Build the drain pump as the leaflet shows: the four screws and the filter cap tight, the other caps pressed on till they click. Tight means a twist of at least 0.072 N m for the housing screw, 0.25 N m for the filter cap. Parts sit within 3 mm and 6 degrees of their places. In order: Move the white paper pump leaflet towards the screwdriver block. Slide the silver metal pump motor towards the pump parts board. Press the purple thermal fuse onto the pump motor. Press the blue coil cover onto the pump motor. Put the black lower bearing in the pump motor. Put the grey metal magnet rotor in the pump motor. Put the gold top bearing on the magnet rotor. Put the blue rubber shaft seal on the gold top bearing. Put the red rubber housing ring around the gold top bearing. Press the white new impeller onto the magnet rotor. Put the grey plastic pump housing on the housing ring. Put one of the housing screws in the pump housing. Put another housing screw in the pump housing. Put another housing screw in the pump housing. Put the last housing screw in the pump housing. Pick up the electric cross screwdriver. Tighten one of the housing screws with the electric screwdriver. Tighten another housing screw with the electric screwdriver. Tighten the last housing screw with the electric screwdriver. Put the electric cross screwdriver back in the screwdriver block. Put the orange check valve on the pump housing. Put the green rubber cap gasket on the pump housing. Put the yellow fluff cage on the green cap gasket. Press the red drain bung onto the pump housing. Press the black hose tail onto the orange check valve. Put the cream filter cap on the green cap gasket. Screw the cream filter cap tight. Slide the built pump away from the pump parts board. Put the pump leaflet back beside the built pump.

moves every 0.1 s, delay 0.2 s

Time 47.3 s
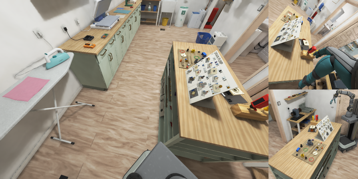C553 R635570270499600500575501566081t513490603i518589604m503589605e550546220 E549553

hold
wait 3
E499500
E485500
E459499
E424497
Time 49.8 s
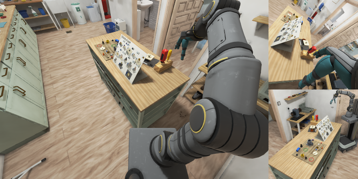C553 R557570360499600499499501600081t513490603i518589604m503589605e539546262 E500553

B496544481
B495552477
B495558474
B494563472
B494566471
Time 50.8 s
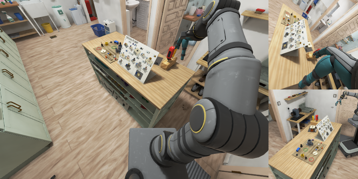C553 R557569360499600499499501600081t513490603i518589604m503589605e539546262 E500553

B497537484
B497526488
B498514493
B500506496
B503507493
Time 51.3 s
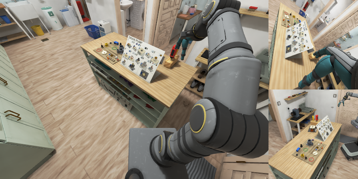C553 R557569360500600499499501600081t513490603i518589604m503589605e540546262 E500553

B508514485
B512523476
B516531467
B521538460
B525544453
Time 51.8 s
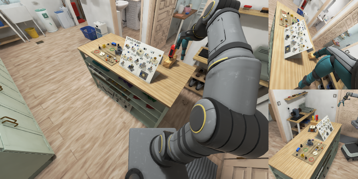C553 R557569360499600499499501600081t513490603i518589604m503589605e538546262 E500553

B527549447
B530553442
B533557438
B534560435
B535561433
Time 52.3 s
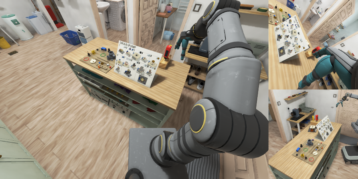C553 R557569360499600499499501600081t513490603i518589604m503589605e539546263 E500553

B535561433
B534560435
B533558437
B532555440
B529551445
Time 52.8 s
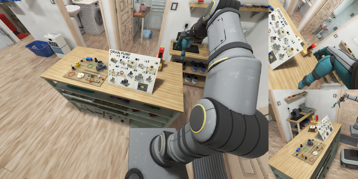C553 R557569360499600499499501600081t513490603i518589604m503589605e539546262 E500553

B525545450
R502500500 B522539457
B518533464
B514526472
B509518481
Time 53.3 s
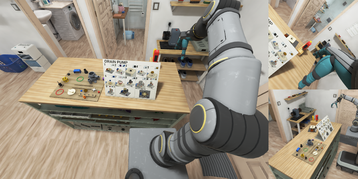C553 R557569360499600499499501600081t513490603i518589604m503589605e540546262 E500553

B505510490
hold
hold
hold
hold
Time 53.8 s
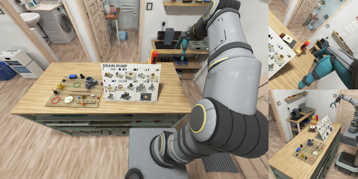C553 R557570360499600499499501600081t513490603i518589604m503589605e540546262 E500553

hold
hold
hold
R489504506498500500500t500505501i500495501m500494500
R476509512496500500500t500511501i500489501m500489500
R461514518493500500500t500511501i500487501m500488500
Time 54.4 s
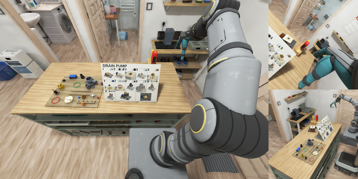C553 R557570360499600499499501600081t513490603i518589604m503589605e539546262 E500553

R452518521492501500500t500512500i500489500m500488500
R446519524491501500500t500508500i500494500
R444520526491501500500t500508500i500496500m500497500
R444520526490501501500t500501500i500499500m500498500
R445519526491501501500t500502500i500499500
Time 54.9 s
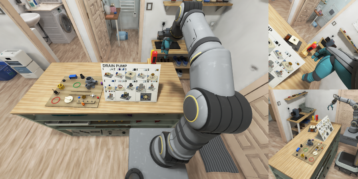C553 R538576368500599487500513599054t513506605i518572606m503573605e539547270 E500553

R445519526491501501500t501513498i500491499m500494499
R445518526491500500500t500501500i500499500m500498500
R445519526491500500500t500506500i500496500m500497500
R446520526491500500500t499496500i500502500m500500501
R453522520492501501500
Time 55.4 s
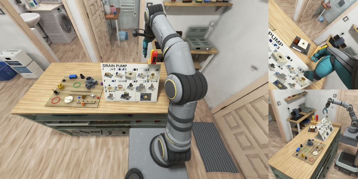C553 R513585379499596473501527596043t513513604i518568605m503569605e534554291 E500553

R462523514493501501500t500496500
R477517506
R489510502
R498502500
hold
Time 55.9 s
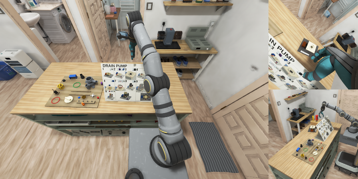C553 R495593385499593462502538593046t513510604i518569605m503569606e521575311 E500553

hold
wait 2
R502498500e497510507
Re497512508
hold
hold
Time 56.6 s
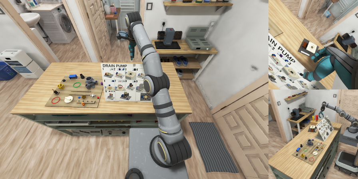C553 R495594385498593463502537593046t513510604i518569605m503569606e521576312 E500553

hold
hold
R499508499499500500500
R496516498
R494523495499500500500
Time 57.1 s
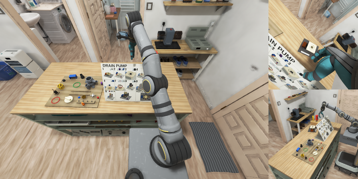C553 R495593385498593463502538593046t513510604i518569605m503569606e520578313 E500553

R493525494
R495524493
R497522493
R499518492
R500515493
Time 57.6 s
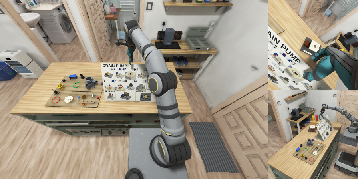C553 R492603383499592461502539592046t513510604i518569605m503569606e525568307 E500553

R501509495
hold
hold
hold
Rt500503500i500497500m500497499
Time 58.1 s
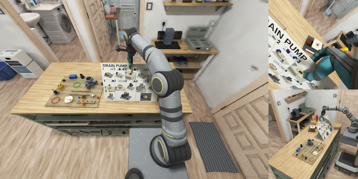C553 R492609381498592461502539592046t513510604i518569605m503569606e527564303 E500553

Rt500506500i500495500m500494499
Ri500495500
Rt500505500i500495500m500495500
Rt500504500i500495500m500496500
Rt500504500i500495500m500496500
Rt500504500i500495500m500495500
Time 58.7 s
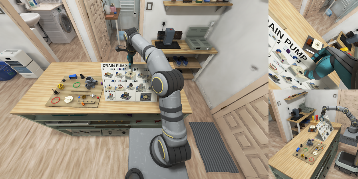C553 R492609381498592461502539592034t513516604i518562605m504562605e527564303 E500553

Rt500504500i500495500m500496500
Rt500504500i500495500m500496500
Rt500504500i500495500m500496500
Rt500504500i500495500m500496500
Rt500504500i500495500m500496500
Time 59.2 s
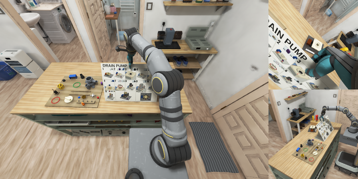C553 R492609381498592461502539592022t513521605i518555605m504556605e527564303 E500553

Rt500505500i500495500m500495500
Rt500505500i500494500m500495500
Rt500505500i500494500m500495500
Rt499505500i500494500m500495500
Rt499505500m500495500
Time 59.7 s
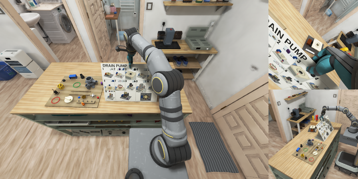C553 R492609381498592461502539592007t513528605i518547606m504548605e527564303 E500553

Rt500501499i500498499m500499500
Rt501511495i499492496m500498498
Rt503522490i498485493m500495496
Rt504528486i498481490m500492495
Rt503526487
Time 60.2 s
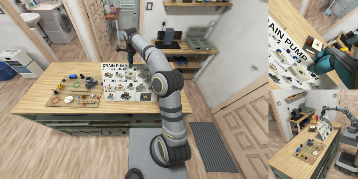C553 R492609380498592461502539592000t513532604i518543605m504544604e527564303 E500553

Rt503526487
Ri497481490
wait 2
R501494491504500500500
R501489481508500500500
R501484470512500500500
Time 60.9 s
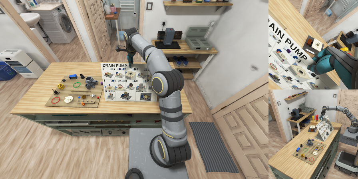C553 R492609380498592462502538592000t513533604i518543605m502544604e527564303 E500553

R501483465514500500500
R501483465514500499500
R501483468514500499500
R501481477
R501479486505500500500
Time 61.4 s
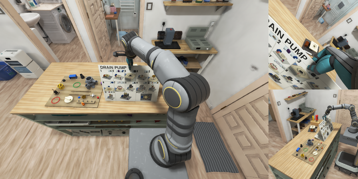C553 R492603368499598480502520598000t513533604i518542605m502544604e531551285 E500553

R501484494
hold
R501497500499500500500
hold
Ri497480489m502492496
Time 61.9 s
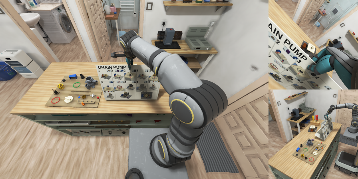C553 R492597363499599487502513599000t513533604i518542605m502544604e533548275 E500553

hold
R506498500500502500500
R512498499500504500500
R522498499500507500500
R531499498500509500500
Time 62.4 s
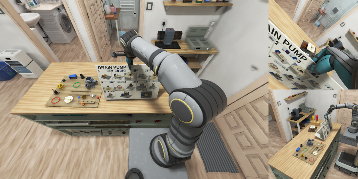C553 R492597363499599486503514599000t513533604i518542605m503544604e533548275 E500553

R541500497500513500500
R549500495500515500500
R553500494500516500500
R555499494500516500500
R550498495500518500500
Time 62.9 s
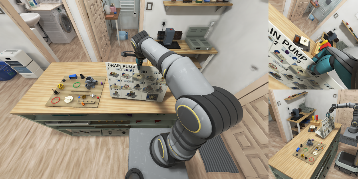C553 R508597362496599487520514597000t512533604i518542605m504544604e535547269 E500553

R544497496499519499500
R539498496499520499500
R539498496500520499500
R540499495500520500500
R541499495500520500500
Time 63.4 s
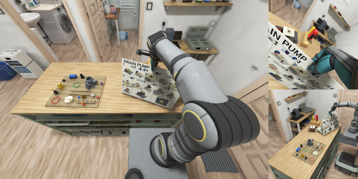C553 R527597359493599488544514589000t512533604i518542605m504544604e536546264 E500553

R541499496500520500500
R540498497500520500500
R537498499500520499500
R534499501500520499500
R532499504500520499500
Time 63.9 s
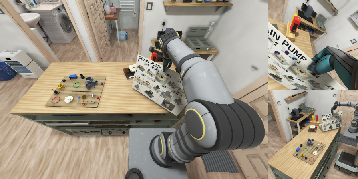C553 R546596357489599491571514569000t512533604i518542605m504544604e537546263 E500553

R531499505500520500500
R531500506500520500500
R529500507500520500500
R529499508500520500500
R528499509500520500500
